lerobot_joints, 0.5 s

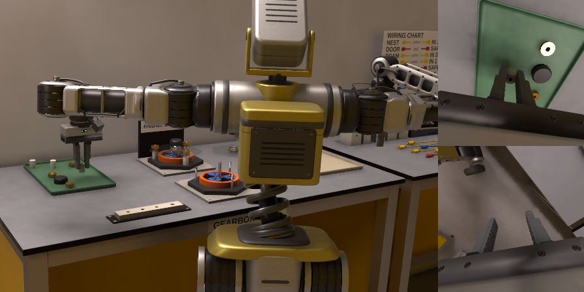R joints 94 82 -77 126 -79 103 -45, 319 -330 1021, 0 0 -100, 100 0 0, 50. L joints 92 87 -100 91 90 -82 35, 373 518 903, 1 0 -100, -52 86 -1, 17. Torso joints 397. Base. Camera -1325 172 1409, 97 -3 -25, -2 -100 4
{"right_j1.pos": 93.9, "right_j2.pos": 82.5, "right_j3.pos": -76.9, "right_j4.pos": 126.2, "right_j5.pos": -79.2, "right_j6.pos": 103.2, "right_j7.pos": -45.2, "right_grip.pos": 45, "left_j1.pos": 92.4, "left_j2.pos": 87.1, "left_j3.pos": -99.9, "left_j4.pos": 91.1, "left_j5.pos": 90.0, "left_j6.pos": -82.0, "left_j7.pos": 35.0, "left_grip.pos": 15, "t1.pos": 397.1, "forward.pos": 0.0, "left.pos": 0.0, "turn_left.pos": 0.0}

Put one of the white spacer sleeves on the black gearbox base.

{"right_j1.pos": 93.9, "right_j2.pos": 82.5, "right_j3.pos": -76.9, "right_j4.pos": 126.2, "right_j5.pos": -79.2, "right_j6.pos": 103.2, "right_j7.pos": -45.2, "right_grip.pos": 45, "left_j1.pos": 93.0, "left_j2.pos": 87.7, "left_j3.pos": -94.8, "left_j4.pos": 114.2, "left_j5.pos": 89.3, "left_j6.pos": -88.0, "left_j7.pos": 57.5, "left_grip.pos": 0, "t1.pos": 397.1, "forward.pos": 0.2, "left.pos": 0.1, "turn_left.pos": 0.0}
